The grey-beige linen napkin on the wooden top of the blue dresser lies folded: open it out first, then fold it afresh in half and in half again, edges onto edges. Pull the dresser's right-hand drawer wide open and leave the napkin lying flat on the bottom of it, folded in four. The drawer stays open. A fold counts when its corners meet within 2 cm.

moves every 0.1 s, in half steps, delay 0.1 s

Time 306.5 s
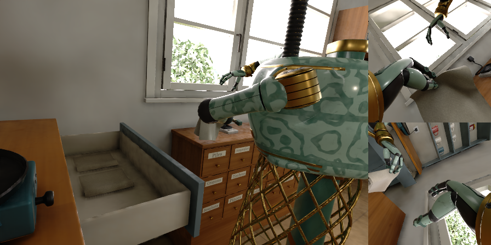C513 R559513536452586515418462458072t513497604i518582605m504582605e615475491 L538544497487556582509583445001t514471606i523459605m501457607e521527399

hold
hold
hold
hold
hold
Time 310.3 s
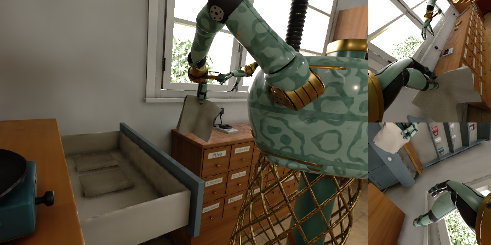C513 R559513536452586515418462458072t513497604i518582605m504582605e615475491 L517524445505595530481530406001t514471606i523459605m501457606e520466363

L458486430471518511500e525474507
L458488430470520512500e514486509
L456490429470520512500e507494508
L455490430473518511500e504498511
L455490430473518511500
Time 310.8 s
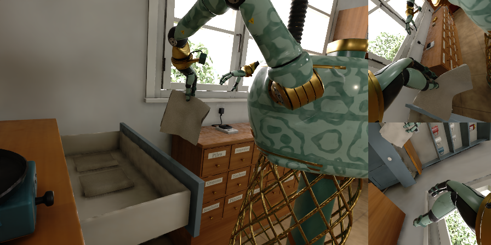C513 R559514536452586515418462458072t513497604i518582605m504582605e615475491 L504520425498600503463503407001t514471606i523459605m501457606e525461362

L453492430472520513500
L453494431472520513500
L454498432472520513500
L454500432472520513500
L452502433474518517500
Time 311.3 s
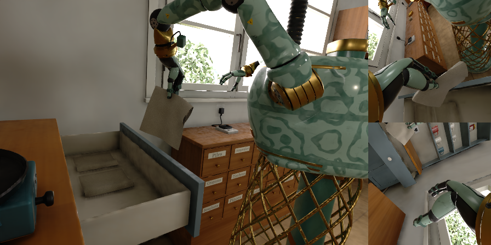C513 R559513536452586515418462458072t513497604i518582605m504582605e615475491 L491518406485597480448476418001t514471606i523459605m501457606e524462364

L450506432475520519500
L449510430475520519500
L450514432477520520500
L450518437477520520500
L449522443477518520500
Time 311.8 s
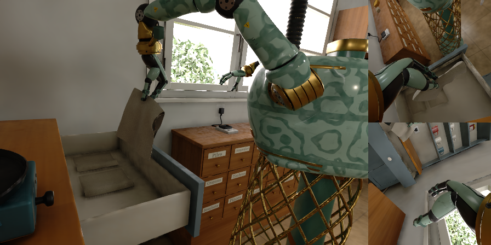C513 R559513536452586515418462458072t513497604i518582605m504582605e615475491 L476520388465587465440450437001t514471606i522459605m501457606e521465364

L449528448479518521500
L450544452482514520500
L452562456485510517500
L460572463489510515500
L467574471491508514500
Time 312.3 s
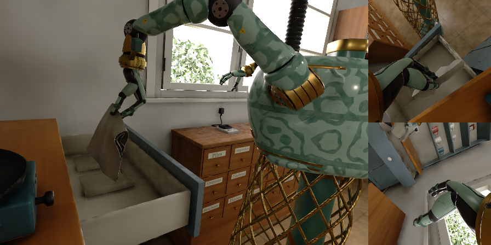C513 R559513536452586515418462458072t513497604i518582605m504582605e615475491 L461530374446572457443431456001t514471606i522459605m501457606e517470363

L474566479492506512500
L485552484494506508500
L495530491
hold
hold
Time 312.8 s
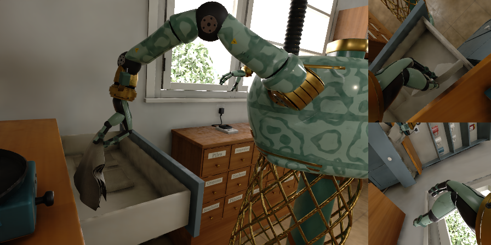C513 R559513536452586515418462458072t513497604i518582605m504582605e615475491 L454546369438565456447424463001t514472606i522459605m501457606e513476364

L501500498
L501500498
hold
hold
hold
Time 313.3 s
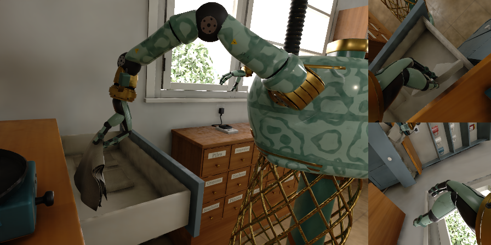C513 R559513536452586515418462458072t513497604i518582605m504582605e615475491 L454546369438565456447424463001t514472606i522459605m501457606e512476364

hold
hold
hold
hold
hold
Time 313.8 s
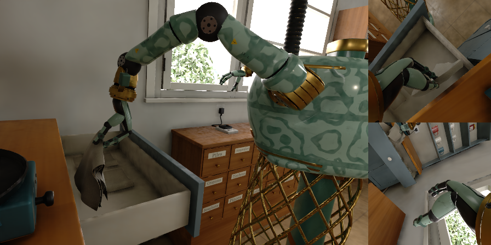C513 R559513536452586515418462458072t513497604i518582605m504582605e615475491 L454546369437565456447424463001t514472606i522459605m501457606e512476364

hold
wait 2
L510476498502486501500
L521454497503470499500
L527448495503466499500
L528452493503466499500
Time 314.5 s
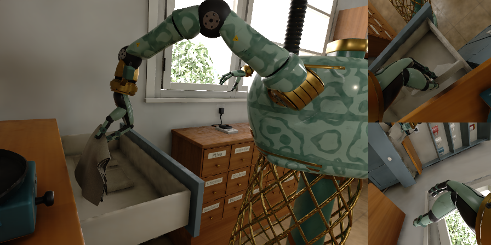C513 R559513536452586515418462458072t513497604i518582605m504582605e615475491 L456541369443565450451424457001t514472606i522459605m501457606e514473364

L528462491503466499500
L527468489501466498500
L526476488501466498500
L523482489503466499500
L524486487503466499500
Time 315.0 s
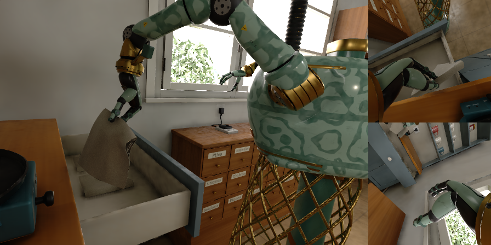C513 R559513536452586515418462458072t513497604i518582605m504582605e615475491 L464530367462567436467426442001t514472606i522459605m501457606e519468365

L526486486503466499500
L527486484503466499500
L528488482503466499500
L529490480503466499500
L527490480503466499500
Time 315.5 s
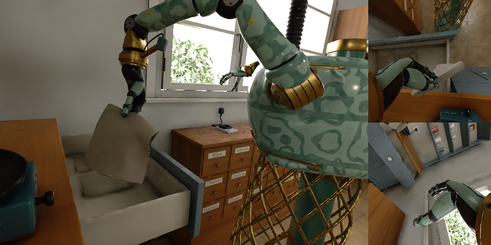C513 R559513536452586515418462458072t513497604i518582605m504582605e615475491 L472526363486569429488427432001t514471606i522459605m501457606e522464364

L525492479503466499500
L525494479503466499500
L524496478504466500500
L523498475504466502500
L523498475502466501500
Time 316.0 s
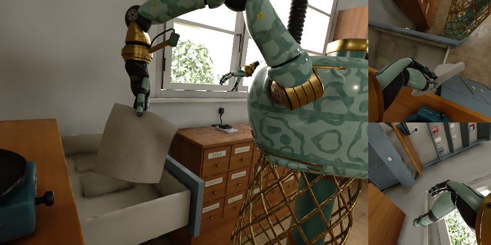C513 R559513536452586515418462458072t513497604i518582605m504582605e615475491 L479524358510571430510430430001t514471606i522459605m501457606e525461361

L523498473502466501500
L523498473504466502500
L522498473504468502500
L522498473502468501500
L519500474502470501500
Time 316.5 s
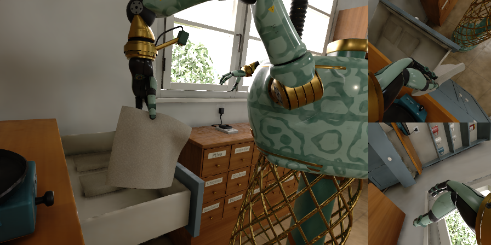C513 R559513536452586515418462458072t513497604i518582605m504582605e615475491 L486524351530573439534432435001t513471606i522459605m501457606e529459357

L515500476502476501500
L513500482502482501500
L508500488500490500500
hold
hold
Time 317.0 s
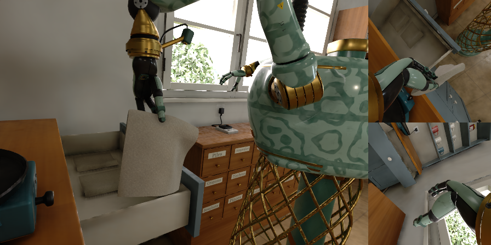C513 R559513536452586515418462458072t513497604i518582605m504582605e615475491 L490524346541574448547433442001t513471606i522459605m501457606e531458354

hold
hold
L504502497
hold
L504502497
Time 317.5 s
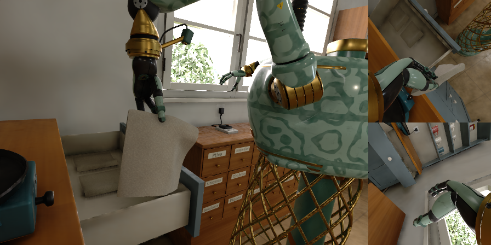C513 R559513536452586515418462458072t513497604i518582605m504582605e615475491 L490524346542574447547433442001t513471606i522459605m501457606e531458354

hold
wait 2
R501508498e496508503 L501510498e498510499
R501522498e496524503 L501524498e498524499
R502536496e499538502 L502538496e497536501
R502548496e501544503 L504548497e497542501
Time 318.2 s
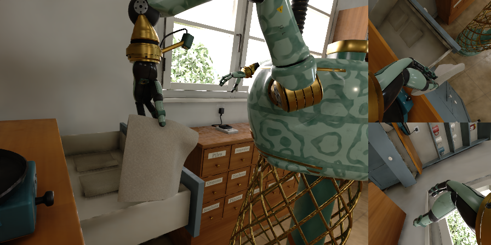C513 R559516536452586515418462458072t513497604i518582605m504582605e615478492 L490527346541574447547433442001t513471606i522459605m501457606e531460354

R502550496e501546503 L503550499e496544500
R502544496e499542502 L501546498502500501500e497542501
R502540496e496540503 L502540496e497540501
R501536498e497540501 L504538497e499540502
R503536499e497540501 L503538499e499542502
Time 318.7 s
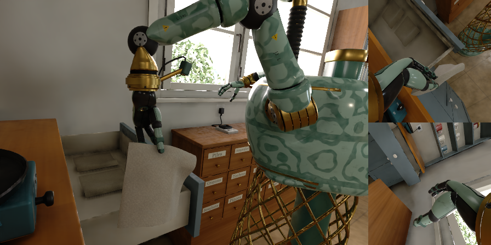C513 R559529536452586515418462458072t513497604i518582605m504582605e616490492 L490540346541575448547433442001t513471606i522459605m501457606e531472354

R504534497e497538501 L501534498e499542502
R502520496e497528501 L501520498e500532500
hold
hold
hold
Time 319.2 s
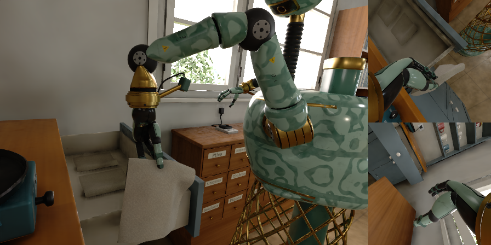C513 R559536536452587515418462458072t513497604i518582605m504582605e615498491 L490546346541575448547433442001t513471606i522459605m501457606e531480354

hold
hold
hold
L500506500
L494524508498498499500
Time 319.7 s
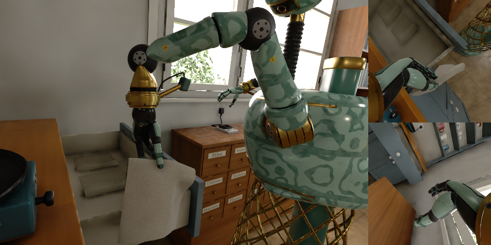C513 R559536536452586515418462458072t513497604i518582605m504582605e615498491 L490546346541575448547433442001t513471606i522459605m501457606e531480354

L487538518497498496500
L479536530497500496500
L475528539495500496500
L472520542495500496500
L471516544497500496500
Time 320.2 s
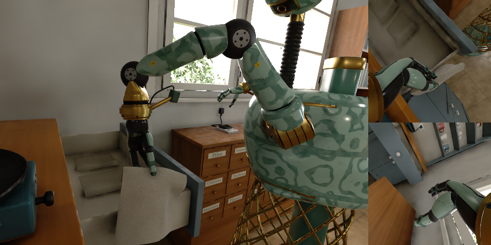C513 R559536536452586515418462458072t513497604i518582605m504582605e615498491 L485554353544571446545430445001t513471606i522459605m501457606e524485360

L473518545496500498500
L474524541
L475528539500500500500
L475530539
L476532537
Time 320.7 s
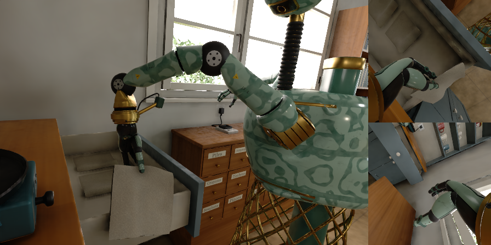C513 R559536536452586515418462458072t513497604i518582605m504582605e615498491 L477560366546568443543427447001t513471606i522459605m501457606e515495369

L477534536503500504500
L478536532505500504500
L480538528506500505500
L482542529507500508500
L483542527509500509500
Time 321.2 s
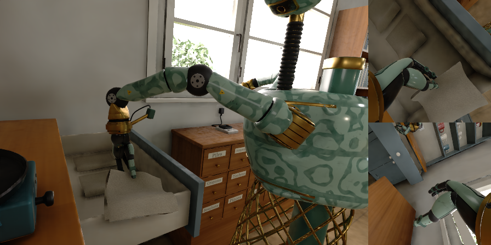C513 R559536536452586515418462458072t513497604i518582605m504582605e615498491 L470570376545571445545429445001t513471606i522459605m501457606e510506374

L485542524510500507500
L488540521509500509500
L490536517509500509500
L494528513508500506500
L497516505506500505500
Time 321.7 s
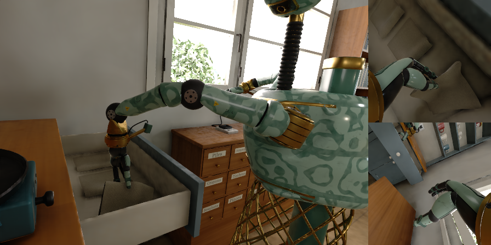C513 R559536536452586515418462458072t513497604i518582605m504582605e616498491 L466581383540578451549437440001t513471606i522459605m501456606e507515376

hold
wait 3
R501500498
hold
hold
hold
